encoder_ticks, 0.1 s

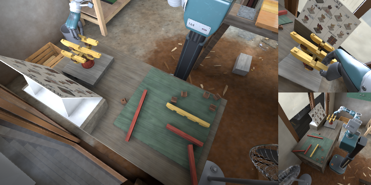R joints 65 91 -65 77 110 -57 -28, 483 -568 1052, 0 5 -100, 99 16 1, 15, tips 15 31 124, 23 60 125, 7 61 126, -10 43 56, -22 42 51. Torso joints 744. Base. Camera 870 167 1707, -38 -28 -88, -59 81 0
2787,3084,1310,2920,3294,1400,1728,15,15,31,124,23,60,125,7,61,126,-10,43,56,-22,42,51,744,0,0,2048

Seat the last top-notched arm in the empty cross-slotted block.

2786,3085,1310,2925,3284,1401,1739,0,16,48,119,21,50,122,6,54,123,-11,42,56,-22,42,51,744,0,0,2048
